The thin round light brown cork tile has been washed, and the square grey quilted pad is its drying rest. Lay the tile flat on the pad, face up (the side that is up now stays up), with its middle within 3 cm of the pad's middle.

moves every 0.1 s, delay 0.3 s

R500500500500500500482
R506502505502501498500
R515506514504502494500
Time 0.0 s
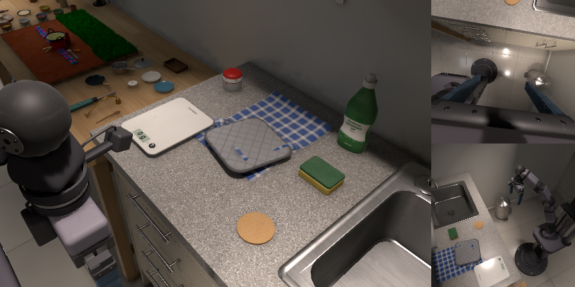C542 R456626320500600500563500423128e393595337

R526510522505503491500
R534513529506503490500
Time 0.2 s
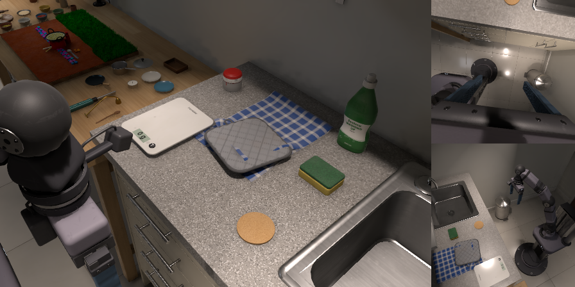C542 R456626320501600500563500422110e393595337

R539516533507503490500
R539517534507503491500
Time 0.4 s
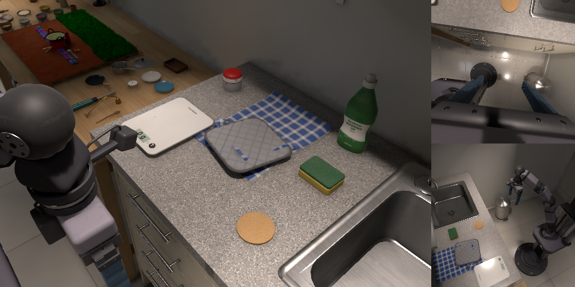C542 R461628324506600504562499421110e393595338

R538518534506503490500
R539519534506503490500
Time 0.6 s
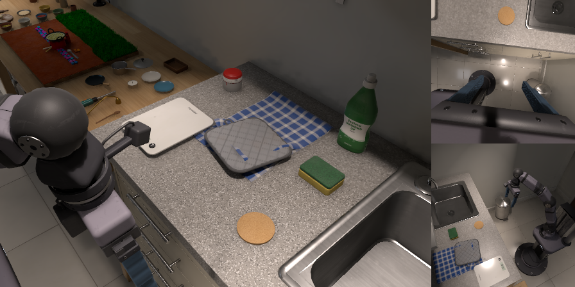C542 R468631330513599508560499420110e392594339

R539519534507503490500
R539520533507502490500
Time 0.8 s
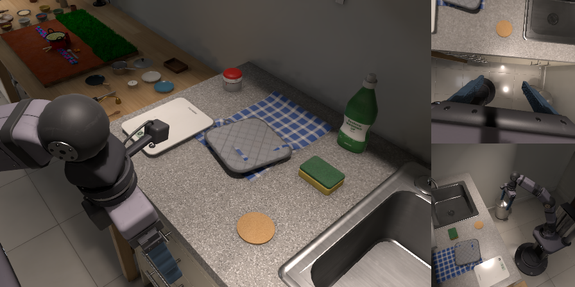C542 R476634337519597512558499418110e393595340

R538521533506502490500
R538522532506503490500
